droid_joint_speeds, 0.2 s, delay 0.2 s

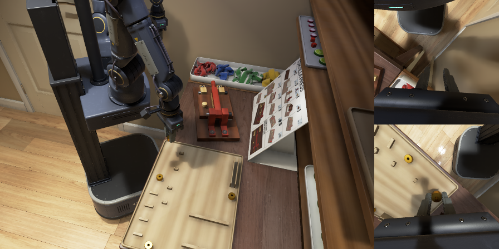R joints 54 -1 -14 135 -17 28 -62, 144 -432 876, 0 0 -100, -15 99 0, 24. L joints -37 12 -27 130 -21 46 26, 315 178 938, 0 0 -100, 0 100 0, 30. Torso joints 503. Base. Camera -89 -1067 1601, 31 65 -70, 92 -40 3

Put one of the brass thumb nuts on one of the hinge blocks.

[-0.66, 0.29, 0.67, -0.07, -0.37, 0.23, -0.19, 1.00, 0.00, 0.00, 0.00, 0.00, 0.00, 0.00, 0.00, 0.73, 0.000, 0.000, 0.000, 0.00]
